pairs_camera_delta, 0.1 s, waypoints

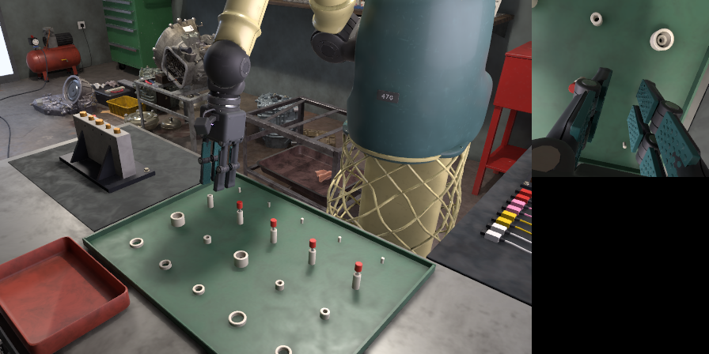R -100 0 894, -12 92 37, -73 -33 59, 30. Camera 522, 0 -88 -48

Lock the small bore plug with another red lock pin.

position x=+12 y=+10 z=-15 rotation rx=+2.4 ry=+1.1 rz=-2.4
